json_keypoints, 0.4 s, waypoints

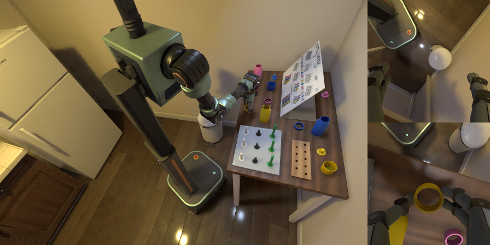R 474 -202 57, 1 5 -100, 66 75 4, 42, tips 0 -31 145, 12 28 147, -12 28 146. L 346 259 152, 0 0 -100, 50 87 -1, 126, tips 0 75 145, 12 -74 147, -12 -74 147. Base. Camera -219 -645 994, 28 57 -77, 72 -66 -23
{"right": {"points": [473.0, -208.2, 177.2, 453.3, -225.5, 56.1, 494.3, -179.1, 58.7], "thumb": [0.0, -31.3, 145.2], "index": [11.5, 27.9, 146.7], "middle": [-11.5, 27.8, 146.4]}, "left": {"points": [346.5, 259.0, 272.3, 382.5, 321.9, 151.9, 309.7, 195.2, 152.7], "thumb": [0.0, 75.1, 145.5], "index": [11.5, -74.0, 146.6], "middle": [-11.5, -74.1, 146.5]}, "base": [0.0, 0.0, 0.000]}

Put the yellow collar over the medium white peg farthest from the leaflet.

{"right": {"points": [418.2, -244.4, 227.4, 402.9, -256.2, 106.7, 434.3, -220.7, 108.5], "thumb": [0.0, -20.2, 142.8], "index": [11.5, 19.0, 144.7], "middle": [-11.5, 20.9, 144.9]}, "left": {"points": [346.2, 258.8, 272.4, 382.2, 321.7, 152.1, 309.5, 195.0, 152.8]}, "base": [0.1, 0.0, 0.000]}
